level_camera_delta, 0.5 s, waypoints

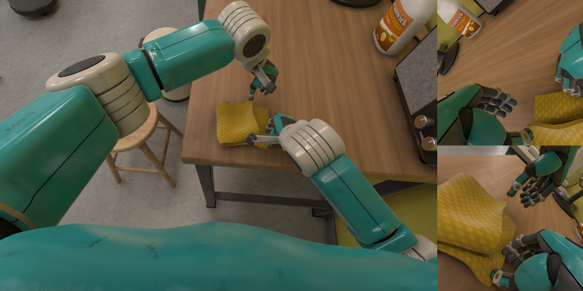R 104 402 204, -21 98 5, 23 0 97, 17, tips 10 17 82, 14 44 83, 2 45 83, -8 44 81, -18 46 72. L 83 364 285, -13 98 -16, -79 -20 -58, 29, tips 10 -12 82, 14 -50 83, 2 -50 83, -8 -50 80, -18 -52 72. Camera 415, 0 91 41, 100 0 0

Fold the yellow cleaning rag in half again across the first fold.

R500502499500499500503t498497501i500502500m500500500r500501500l500500500 L491508510496459495499t501499500m500500500r500500500l500500500
